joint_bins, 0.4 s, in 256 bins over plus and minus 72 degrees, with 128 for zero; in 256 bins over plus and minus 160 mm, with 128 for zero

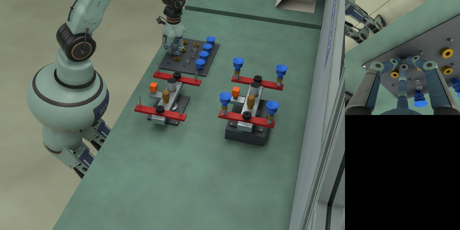R joints -48 18 119 -12 37 24, 258 305 28, 0 0 -100, 85 53 0, 14, tips 0 -12 148, 15 9 147, -14 8 147. Torso joints 230. Base. Camera 791 -1382 1230, -23 71 -66, 95 30 -1

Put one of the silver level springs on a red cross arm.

128 126 129 129 130 127 0 128 137 123 118 122 121 139 122 120 128 128 128 128
